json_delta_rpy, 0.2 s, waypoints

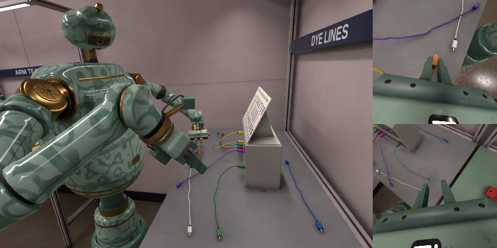R 440 -232 305, 45 44 -78, 71 -70 1, 30. L 328 383 58, 15 -59 -79, -97 -25 0, 13. Base. Camera 531 -639 528, -24 93 -28, 97 23 -8

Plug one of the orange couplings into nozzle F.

{"right": {"position": {"x": 0.1, "y": -0.1, "z": -0.1}}, "left": {"position": {"x": 7.9, "y": -10.5, "z": 3.6}, "rotation": {"roll": 0.0, "pitch": 0.1, "yaw": 9.6}, "grip": 0.00}, "base": {"forward": 0.2, "left": 0.0, "turn_left": 0.0}}
